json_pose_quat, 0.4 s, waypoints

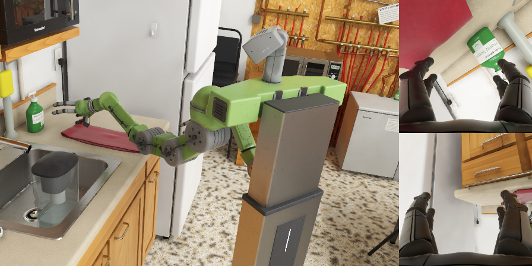R 592 -103 945, 74 29 -61, -36 93 0, 126, tips 18 -74 147, 18 74 147, -18 74 147, -18 -74 147. L 851 423 975, 74 50 -45, -21 80 56, 119, tips 19 68 147, 18 -67 147, -18 -67 147, -18 67 147. Camera -849 930 1709, 73 -55 -41, -56 -82 10
{"right": {"position": [0.592, -0.103, 0.945], "rotation": [0.433, -0.163, 0.883, 0.082], "gripper": 0.126, "thumb": [0.018, -0.074, 0.147], "index": [0.018, 0.074, 0.147], "middle": [-0.018, 0.074, 0.147], "ring": [-0.018, -0.074, 0.147]}, "left": {"position": [0.851, 0.423, 0.975], "rotation": [0.424, 0.031, 0.850, 0.312], "gripper": 0.119, "thumb": [0.019, 0.068, 0.147], "index": [0.018, -0.067, 0.147], "middle": [-0.018, -0.067, 0.147], "ring": [-0.018, 0.067, 0.147]}}

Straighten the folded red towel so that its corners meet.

{"right": {"rotation": [0.433, -0.163, 0.883, 0.083], "middle": [-0.018, 0.073, 0.147], "ring": [-0.018, -0.073, 0.147]}, "left": {"position": [0.855, 0.426, 0.965], "index": [0.018, -0.067, 0.146], "middle": [-0.018, -0.068, 0.146], "ring": [-0.018, 0.068, 0.146]}}
